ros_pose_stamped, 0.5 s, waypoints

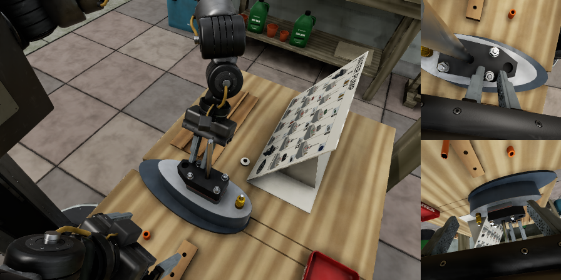R 469 -9 992, 17 56 -81, -96 29 0, 110. L 479 213 945, -8 -43 -90, -98 18 0, 22. Base. Camera 602 -128 1468, -18 61 -77, 94 34 5
right_pose: {position: {x: 0.4687, y: -0.0087, z: 0.9920}, orientation: {x: -0.565, y: 0.765, z: 0.185, w: 0.249}}
right_gripper: {position: 0.1099}
left_pose: {position: {x: 0.4787, y: 0.2132, z: 0.9446}, orientation: {x: 0.625, y: -0.747, z: 0.145, w: 0.173}}
left_gripper: {position: 0.0218}
base: {forward: 0.0000, left: 0.0000, turn_left: 0.000}

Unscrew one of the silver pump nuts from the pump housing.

right_pose: {position: {x: 0.4685, y: -0.0094, z: 0.9921}, orientation: {x: -0.565, y: 0.765, z: 0.185, w: 0.249}}
left_pose: {position: {x: 0.4784, y: 0.2131, z: 0.9446}, orientation: {x: 0.626, y: -0.747, z: 0.145, w: 0.173}}
left_gripper: {position: 0.0000}
base: {forward: 0.0004, left: 0.0000, turn_left: 0.001}
